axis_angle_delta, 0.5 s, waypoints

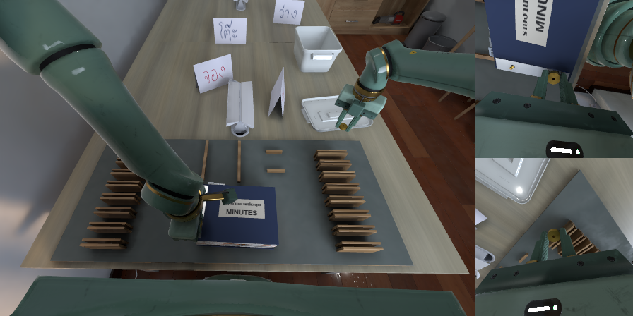R 593 -326 879, 0 0 -100, -53 -85 0, 23. L 275 104 859, 1 -1 -100, -100 3 -1, 23. Base. Head 2 56. Camera 145 2 1341, 56 2 -83, 3 -100 0

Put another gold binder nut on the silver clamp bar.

right position: 0.0 0.0 0.0; rotation: -0.02 -0.08 -1.00 0.3; gripper: 0.0
left position: -0.1 0.0 0.0; rotation: -0.01 0.00 1.00 9.2; gripper: 3.8
base: 0.0 0.0 0.0
head: 0.8 -0.2
